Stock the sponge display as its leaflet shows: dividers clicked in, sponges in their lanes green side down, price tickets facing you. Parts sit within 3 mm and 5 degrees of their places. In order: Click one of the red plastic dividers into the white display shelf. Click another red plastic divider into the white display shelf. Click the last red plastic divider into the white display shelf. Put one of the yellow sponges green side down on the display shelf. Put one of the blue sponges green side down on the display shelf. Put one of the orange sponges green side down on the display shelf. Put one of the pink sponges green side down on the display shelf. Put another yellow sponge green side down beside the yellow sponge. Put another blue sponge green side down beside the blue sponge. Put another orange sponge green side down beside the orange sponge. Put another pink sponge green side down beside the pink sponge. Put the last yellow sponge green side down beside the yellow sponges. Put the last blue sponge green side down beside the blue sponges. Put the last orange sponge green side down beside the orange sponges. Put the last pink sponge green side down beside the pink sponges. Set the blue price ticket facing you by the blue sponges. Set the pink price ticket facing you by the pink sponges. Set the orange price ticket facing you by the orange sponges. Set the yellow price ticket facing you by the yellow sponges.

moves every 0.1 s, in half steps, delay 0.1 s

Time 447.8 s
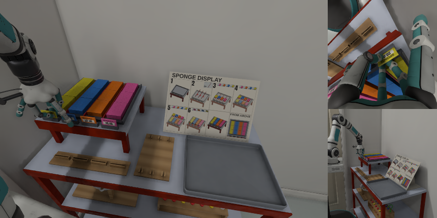C538 R399600362494599511514490599006t500491645i598468641m507510647r492510648l411471645e445485278

Rt500491501i508497494m503504500r497505499l487496492
Rt500495501i512496491r498503499l487496492
Rl487496491
Rt500500501i506498495l489496491
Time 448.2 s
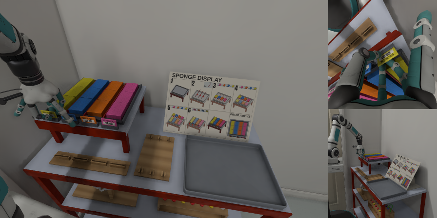C538 R399600362494599511514490599018t500483646i606466635m510514647r490514647l396466637e445485278

Ri504499497l492497493
Ri504499497
Ri504499496l497499498
Ri503499497l496499496
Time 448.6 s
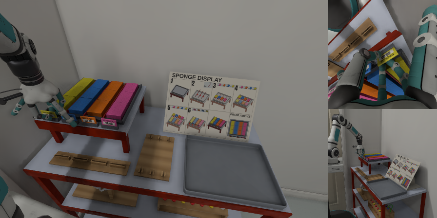C538 R399600362494599511514490599018t500483647i610465632m510514647r490514647l390464632e445485278

R502492496i503499497
R502484496i503499497
R501474497i504499496
R502466499
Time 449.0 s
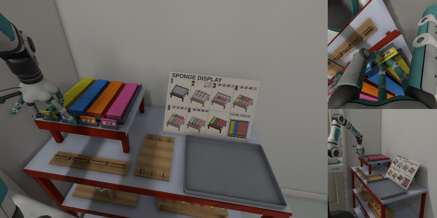C538 R399598362494599511514490599018t500483647i610465632m510514647r490514647l387463629e445485277

R502456499
R502450496t500498500i504498496m501501500r499501500
R509450484t500495500m503504500r497504500
R516454470499500498500t500499500m501501500r499501500
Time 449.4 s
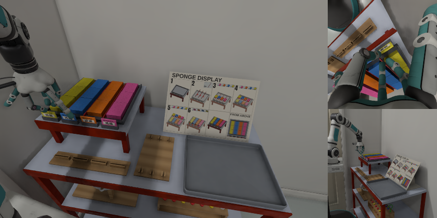C538 R400587361493599511514490599021t500481647i612464630m511515647r489515647l387463629e448483272

R523462455495500496500t500497500i501500499m503503500r498503500
R527468448494500494500m501501500
R529472447497500495500t500495500m503504500r497504500
R530472448497500495500t500499500i501499498m501501500r499501500
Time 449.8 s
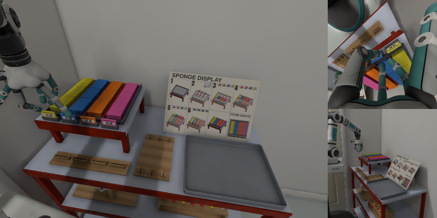C538 R404581352496600509514492599026t500479647i612464631m512517646r487517647l387463629e451481265

R528476452497500495500t500496500m502504500r498503500
R523480458497500495500t500499500i503499497m501502500r499501500
R518484466495500496500t500495500i502499498m503504500r497504500
R515486473t500493500m505506500r496506500
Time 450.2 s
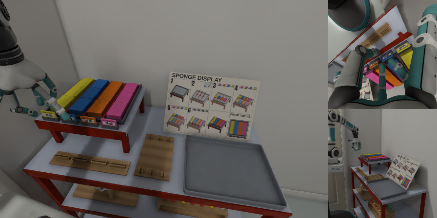C538 R410576342500600506513494599034t500475647i610464631m515520646r485520646l387463629e457480254

R514490481t500490500i503499497m506508500r494509500
R510492486499500498500t500489500m507509500r493510500
Rt500489500m507510500r493510500
Rt500489500m507510500r493510500
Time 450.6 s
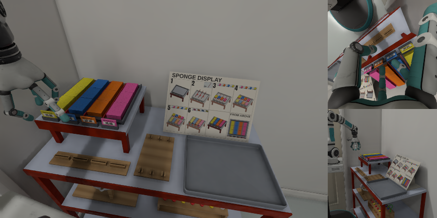C538 R412575339500600505513495599055t500464647i611464631m521528646r479529646l387463629e459480252

R502500499t500489500m507510500r493510500
Rt500489500m507510500r493510500
Rt500488500m507510500r493510500
Rt500488500m507510500r493510500
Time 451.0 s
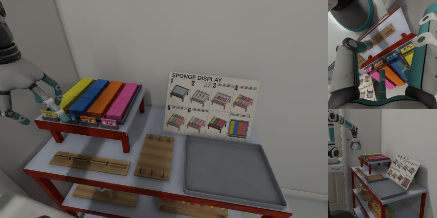C538 R412575339501600505513495599086t500448647i611464631m530541647r470541647l387463629e459480252

Rt500488500m507510500r493510500
Rt500489500m507510500r493510500
Rt500489500m507510500r493510500
Rt500489500m507510500r493509500
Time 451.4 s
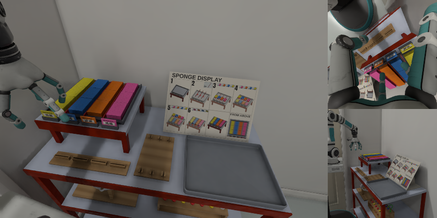C538 R412575339501600505513495599111t500436647i611464631m537551647r463552647l387463629e459480252

Rt500489500m507510500r493509500
Rt500488500m507509500r493509500
Rt500487500m507509500r493510500
Rt500489500m507509500r493510500
